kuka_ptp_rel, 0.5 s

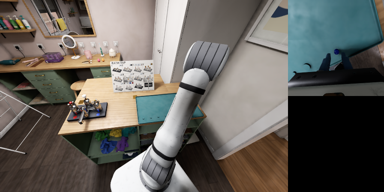R joints 66 25 116 0 40 -18, 251 -419 50, 0 1 -100, -74 -67 -1, 32. Torso joints 480. Base. Head -31 43. Camera -5 107 657, 63 -38 -68, -51 -86 0

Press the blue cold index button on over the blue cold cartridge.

PTP_REL {A1 0.27, A2 0.74, A3 0.08, A4 -0.01, A5 -0.82, A6 -0.26}
